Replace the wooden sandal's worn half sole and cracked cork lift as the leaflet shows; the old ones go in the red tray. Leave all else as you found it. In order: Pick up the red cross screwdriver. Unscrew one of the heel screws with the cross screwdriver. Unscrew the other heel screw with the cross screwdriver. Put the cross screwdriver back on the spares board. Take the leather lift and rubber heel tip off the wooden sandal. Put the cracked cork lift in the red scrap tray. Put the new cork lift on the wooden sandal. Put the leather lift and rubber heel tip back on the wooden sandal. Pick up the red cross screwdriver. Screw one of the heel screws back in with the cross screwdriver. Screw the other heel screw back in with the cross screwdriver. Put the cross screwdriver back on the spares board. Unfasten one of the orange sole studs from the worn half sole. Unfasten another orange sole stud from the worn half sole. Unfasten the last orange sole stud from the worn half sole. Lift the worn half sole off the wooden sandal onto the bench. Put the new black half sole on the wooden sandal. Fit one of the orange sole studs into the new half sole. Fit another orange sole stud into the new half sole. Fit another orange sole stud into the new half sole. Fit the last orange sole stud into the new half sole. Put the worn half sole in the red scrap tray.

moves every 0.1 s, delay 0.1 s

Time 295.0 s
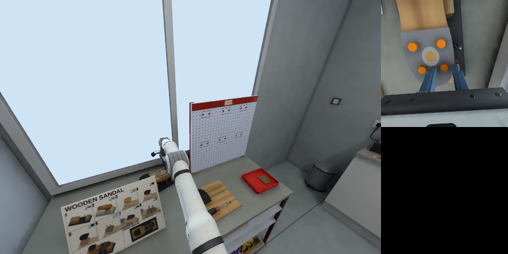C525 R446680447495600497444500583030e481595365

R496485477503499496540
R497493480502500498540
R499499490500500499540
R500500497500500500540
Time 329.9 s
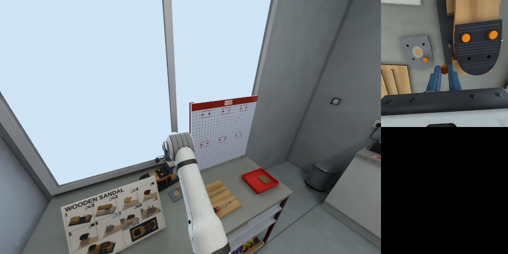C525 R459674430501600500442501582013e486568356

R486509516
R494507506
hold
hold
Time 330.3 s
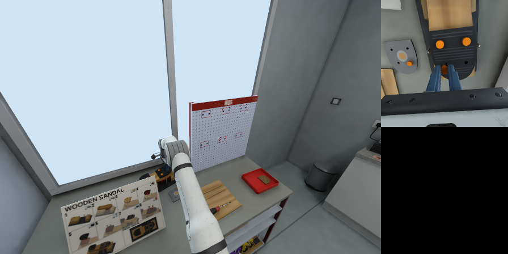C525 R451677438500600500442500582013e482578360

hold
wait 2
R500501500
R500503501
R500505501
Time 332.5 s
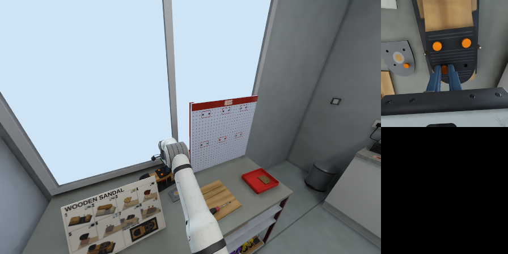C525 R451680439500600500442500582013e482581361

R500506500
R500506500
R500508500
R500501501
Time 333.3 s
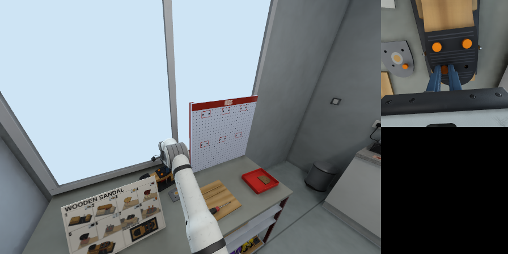C525 R451682439500600500442500582013e482582362

hold
R500501499500500500515
hold
hold
hold
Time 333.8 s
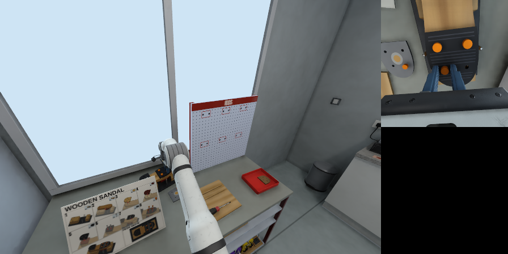C525 R451682439500600500442500582027e482582361

hold
R501496500
R501491500
R506486495
R513483486500500500505
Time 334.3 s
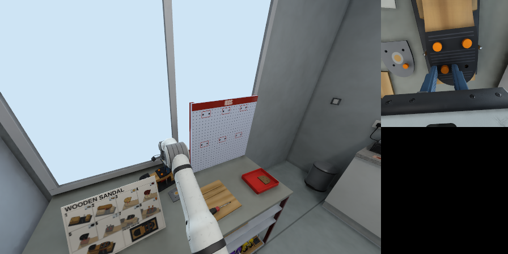C525 R451681439500600500442500582028e482581361

R524488475
R535498465
R538515462500500500497
R535529465
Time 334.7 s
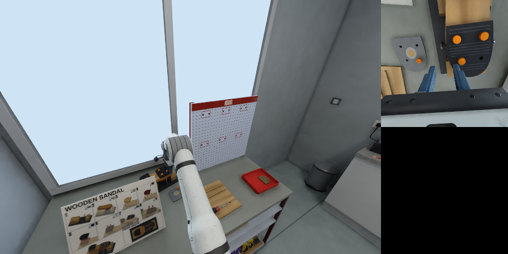C525 R460677430500600501442500582033e487568356

R526537473
R517538482
R510532489
R506523493
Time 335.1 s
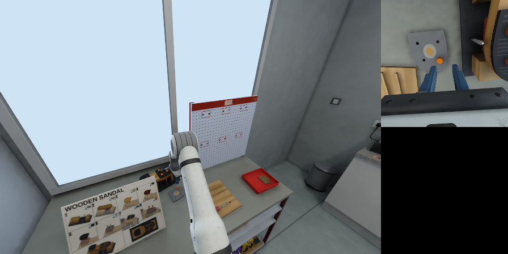C525 R471690419500600501442499582030e491565356

R504512496
R502504499
hold
R499500500
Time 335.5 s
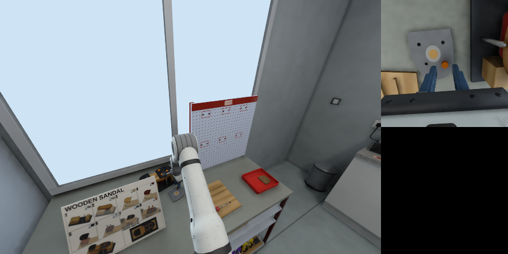C525 R473696417500600500442500582030e491568358

hold
R500501500
R500506500
R500512500
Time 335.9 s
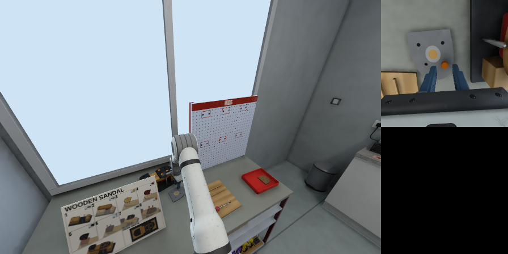C525 R473696417500600500442500582030e491568358

R499515500
R500513500
hold
R500502500
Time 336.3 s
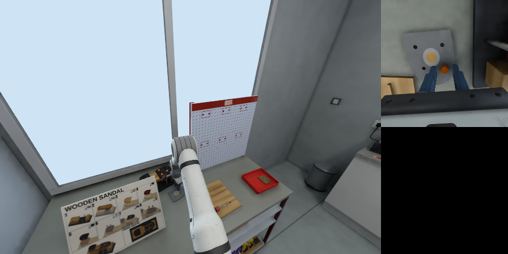C525 R473702417500600500442500582030e490571359

R500500500500500500470
hold
hold
hold
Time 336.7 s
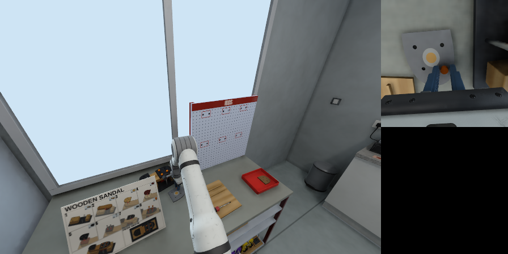C525 R473702417500600500442500582016e490572360

hold
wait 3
R500494500
R500486500
R498472502
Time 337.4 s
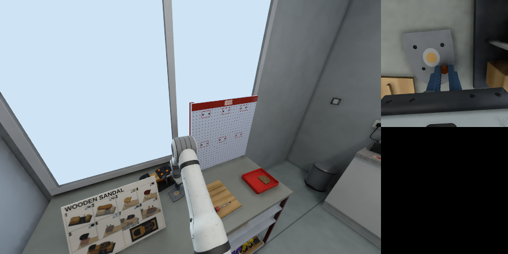C525 R473701417500600500442500582013e490571359

R495462506
R487454514
R480453522
R472459530
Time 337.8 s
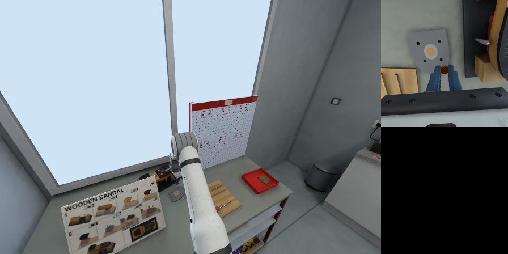C525 R470688420500600501442500582013e491565356

R468469535
R463484540
R462494542
R465501538
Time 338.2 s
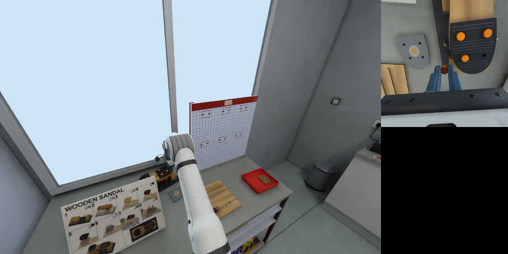C525 R458674433500600500442500582013e486570357

R471502531
R482505520
R491508511
R496507504
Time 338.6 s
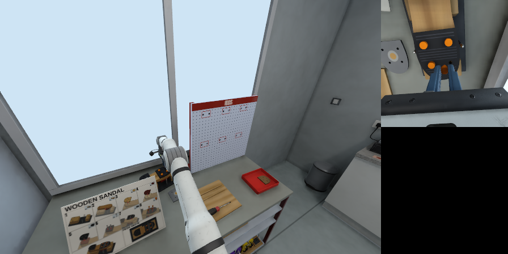C525 R446675446501600500442500582013e480589363

hold
hold
R501499500
hold
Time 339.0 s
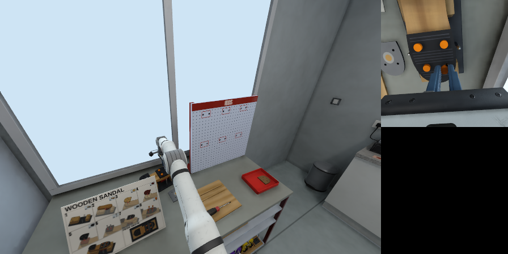C525 R445677447500600500442500582013e479592364

R500501500
R499503501
R499505501
R499506502
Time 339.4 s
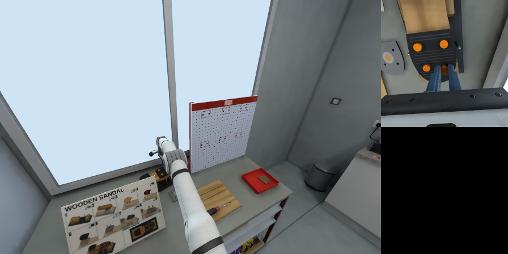C525 R445677447500600500442500582013e479593364

R499506501
R499508502
R498510502
R499501502
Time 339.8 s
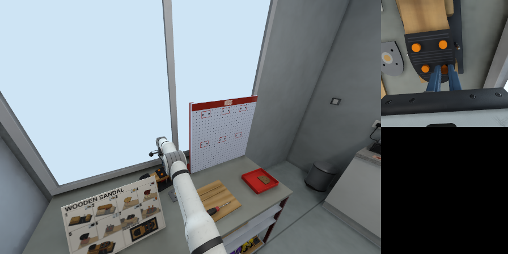C525 R445678448500600500442500582013e479595365

hold
R499501501
hold
hold
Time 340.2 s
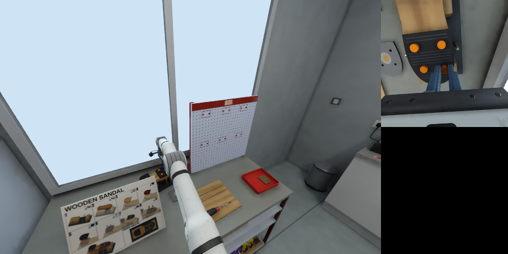C525 R445679448500600500442500582013e479595365

hold
R500501501
R500503501
R500505500
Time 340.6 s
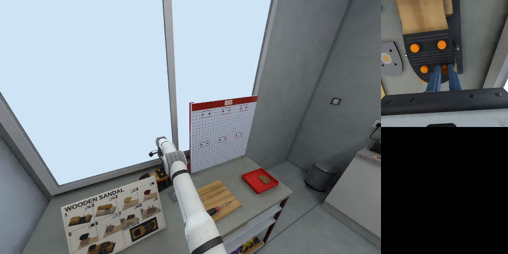C525 R444678448500600500442500582013e479595365

R500506500
R500505500
R500506500
R500506500
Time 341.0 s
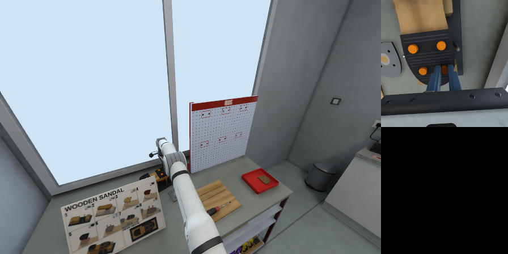C525 R444681448500600500442500582013e479597365

R500506500
R500508500
R500509500
R500501501
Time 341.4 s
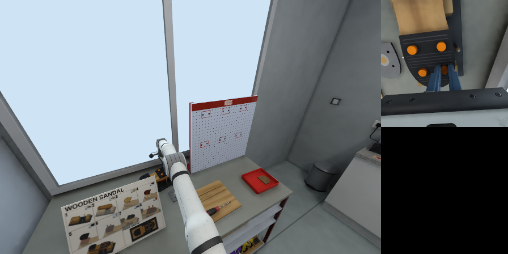C525 R444682448500600500442500582013e478598366

hold
hold
hold
hold
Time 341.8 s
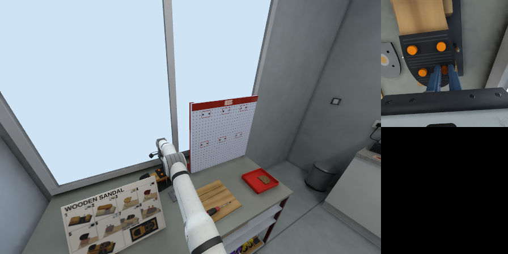C525 R444682448500600500442500582013e479598365

hold
R501501500500500500515
hold
hold
hold
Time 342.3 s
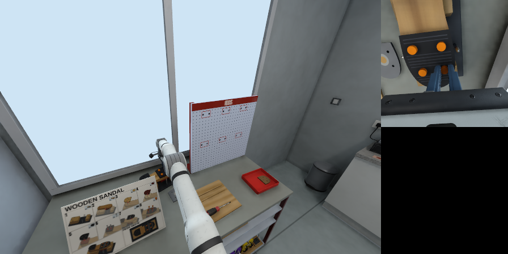C525 R444682448500600500442500582018e479598365

hold
hold
R500498499
R500493499
R501486497500500500540
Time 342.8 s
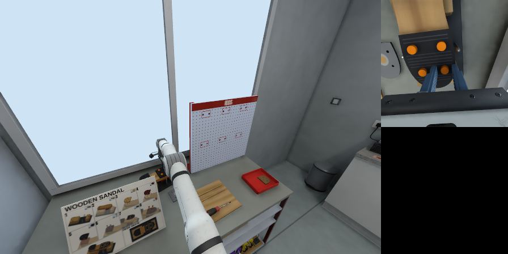C525 R444682448500600500442500582028e479598365

R509481487500500500540
R519481474500500500540
R529488459500500500540
R535497450500500500540
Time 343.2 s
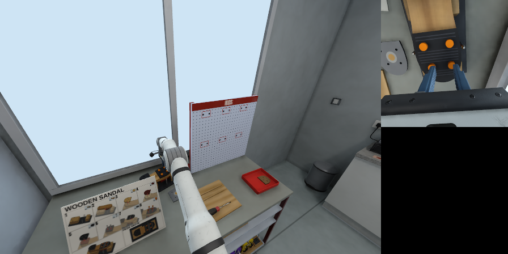C525 R448676443500600500442500582038e481585362

R539503445499501500540
R540506445499501500540
R537516447499501500540
R532527454499500500536
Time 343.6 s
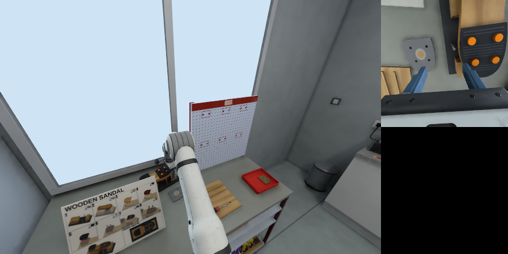C525 R463676423500600501443499582074e488561352

R521539469
R511543485500500499500
R504537495500501499500
R501524499
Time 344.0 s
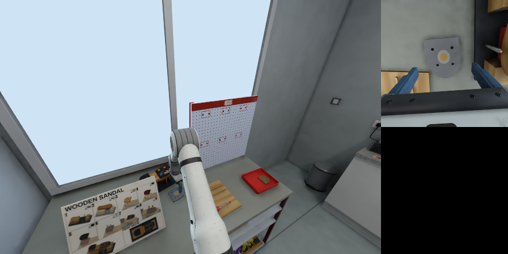C525 R472690409500600500443500582110e491560352

R500511500
hold
hold
hold
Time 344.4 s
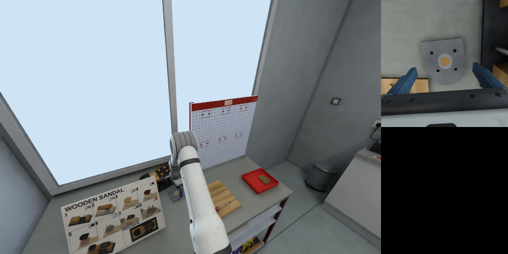C525 R472696409500600500443500582110e490564355

R500506500
R500512500
R501518500
R501519500500499500500
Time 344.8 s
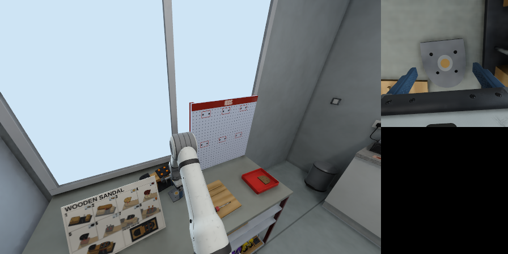C525 R472699409500600500443500582110e490566356

R501517499
R500512500
R500507500
hold
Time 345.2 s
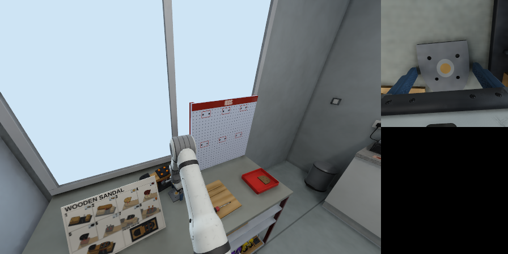C525 R472706409500600500443500582110e489570358

hold
R500499500500500500460
R500499500500500500460
R500499500500500500460
R500500500500500500460
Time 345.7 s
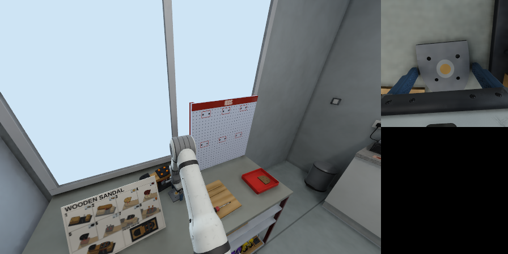C525 R472706409500600500443500582104e489571359

R500500500500500500460
R500500500500500500490
R500500500500500500490
R500500500500500500490
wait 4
R500494500
R501487500
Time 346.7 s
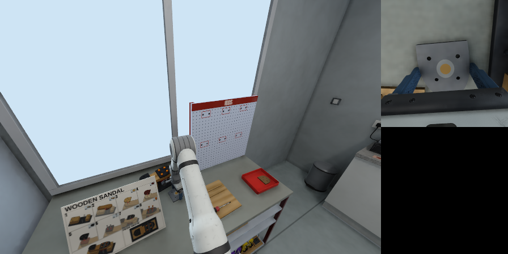C525 R472706409500600500443500582096e489571359

R510477501500501500500
R522472503
R541478506500502500500
R556489509501502500500
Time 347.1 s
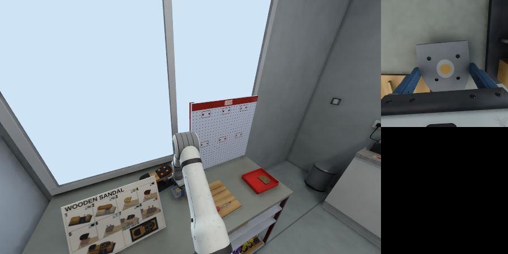C525 R478697410500600500443500582096e492565356

R565498510501502500500
R566498511501502499500
R565498510501503499500
R565498510501503499500
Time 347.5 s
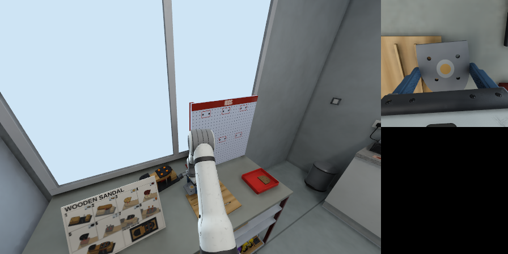C525 R503695414500600501446499584096e507562357

R566498510501503499500
R566498510501503499500
R565498510501503499500
R565498511501503499500
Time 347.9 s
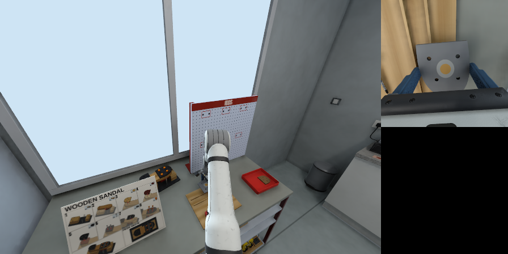C525 R530695418501600502450498586096e522563359

R565498510501503499500
R566498510501503499500
R566498510501503499500
R565498511501503499500
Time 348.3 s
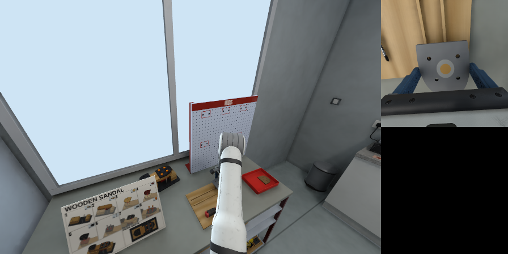C525 R556694423501600503453498588096e537567359

R565498510501503499500
R565498510501503499500
R565498510501503499500
R565498511501503499500
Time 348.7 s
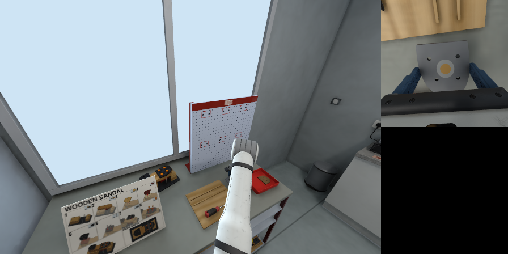C525 R583693427502600504457497590096e551574359

R565498510501503499500
R564498510501502499500
R557498509501502499500
R548498507
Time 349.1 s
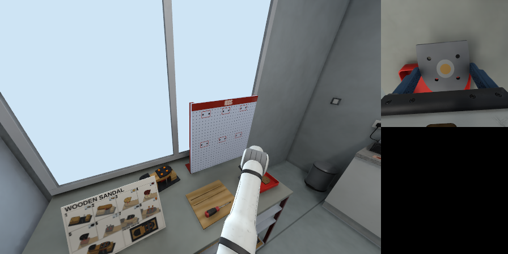C525 R608693432503600505460497592096e564587358

R534499505
R522499504
R510500502
R504499501
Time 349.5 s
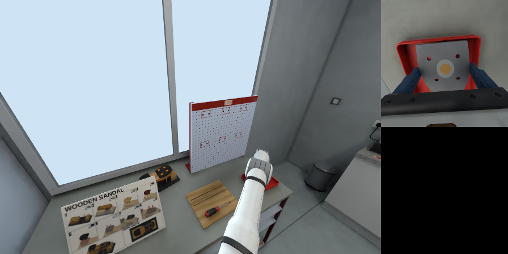C525 R621692434504600506461496592096e571600358

R501499500
hold
hold
R499501500
R499503500
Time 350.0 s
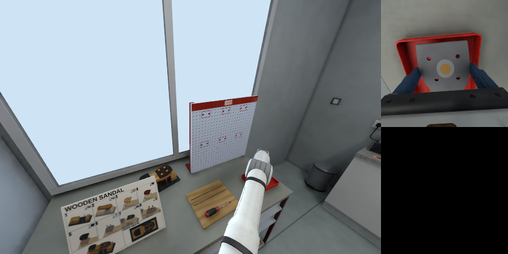C525 R622692434504600506461496592096e571601358

R499505500
R499506500
R499506499
R500506499
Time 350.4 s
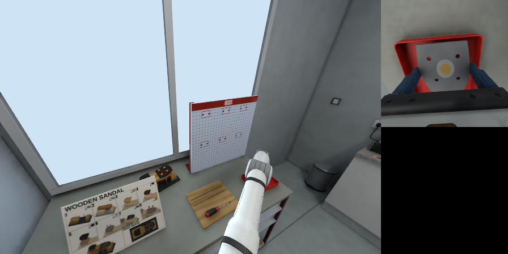C525 R621694434504600506461496592096e571602358

R500506500
R500505500
R500505500
R500505500
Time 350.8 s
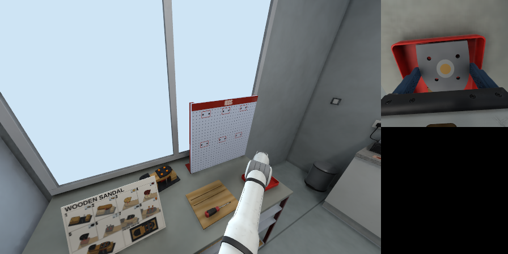C525 R621697434504600506461496592096e571603358

R500506500
R500506500
R500506500
R500506500
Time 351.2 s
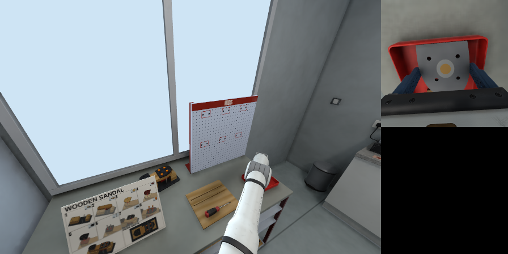C525 R621699434504600506461496592096e572605359

R500506500
R500505500
R500505500
R500506500
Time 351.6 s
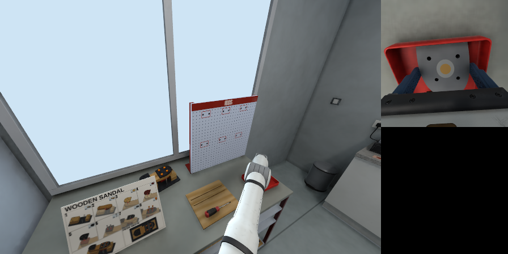C525 R621702434504600506461496592096e572607359

R500506500
R500506500
R500505500
R500499500
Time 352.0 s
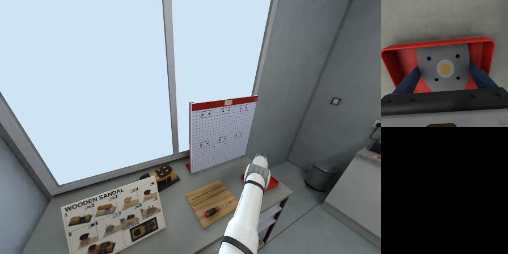C525 R621704434504600505461496592096e572609359

hold
hold
hold
hold
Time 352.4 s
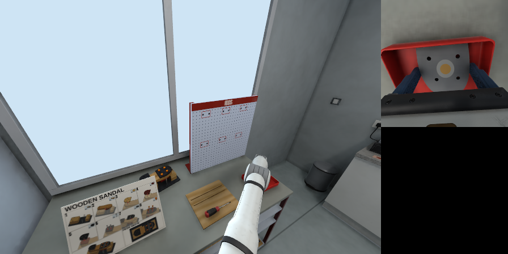C525 R621704434504600506461496592096e572609359

hold
R500500499500500500514
R500500499500500500510
hold
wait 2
